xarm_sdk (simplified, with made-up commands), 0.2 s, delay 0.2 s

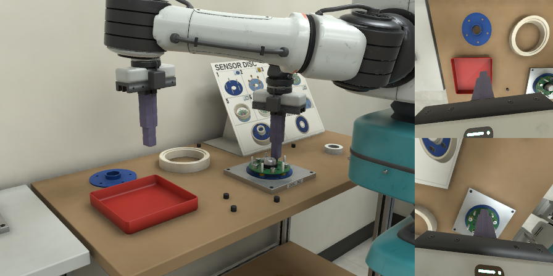R 412 -16 891, 0 0 -100, -95 -30 0, 0. L 498 320 973, 0 0 -100, 13 -99 0, 0. Base. Camera -253 765 1236, 74 -61 -29, -63 -77 0
right.set_servo_cartesian([412.0, -16.1, 891.0, -179.9, -0.1, -72.5])
right.set_gripper_position(0)
left.set_servo_cartesian([497.6, 319.8, 972.9, -180.0, 0.1, 7.6])
left.set_gripper_position(0)
base.move(0.0, 0.0, 0.0)

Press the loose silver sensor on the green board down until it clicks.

right.set_servo_cartesian([411.9, -16.1, 877.7, -179.9, -0.1, -72.5])
left.set_servo_cartesian([497.6, 319.6, 972.9, -180.0, 0.1, 7.6])
base.move(-0.1, 0.0, 0.0)
